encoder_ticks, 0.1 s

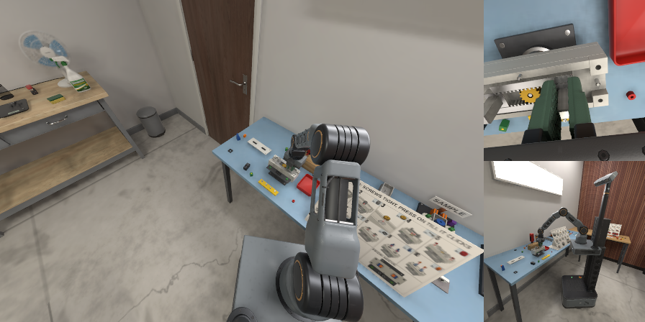R joints -1 46 92 -4 38 40, 571 -1 933, 6 -4 -100, -59 -81 0, 12. Torso joints 594. Base. Camera 15 179 1617, 63 10 -77, 16 -99 0
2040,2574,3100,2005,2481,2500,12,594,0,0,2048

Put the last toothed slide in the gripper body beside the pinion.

2048,2590,3073,2037,2516,2461,0,595,0,0,2048
